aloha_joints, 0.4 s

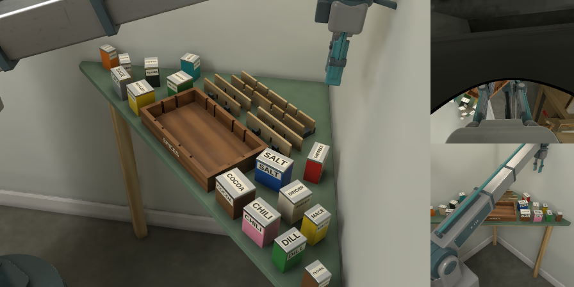R joints -8 106 167 262 0 -106 11, 896 113 319, 0 0 -100, -6 -100 0, 29. Torso joints 630. Camera 782 -543 711, -11 74 -66, 99 14 0
[-0.134, 1.853, 0.167, 0.262, -0.001, -1.853, 0.197, 0.30, 0.630]

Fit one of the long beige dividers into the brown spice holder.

[-0.230, 1.802, 0.152, 0.246, -0.003, -1.804, 0.491, 0.25, 0.630]
